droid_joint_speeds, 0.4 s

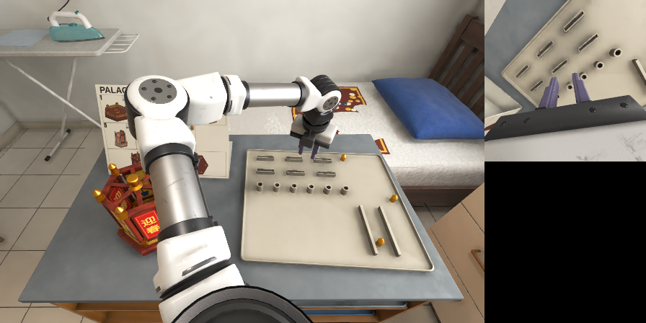R joints -28 105 100 99 83 71 -40, 763 -199 135, 15 -8 -99, -50 -87 -1, 28. Torso joints 633. Base. Head 0 47. Camera 250 0 644, 68 0 -73, 0 -100 0

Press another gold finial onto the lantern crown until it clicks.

[0.66, -0.19, 0.13, -0.77, 0.04, 0.04, -0.08, 0.75, 0.000, 0.000, 0.000, 0.000, 0.00, 0.00]
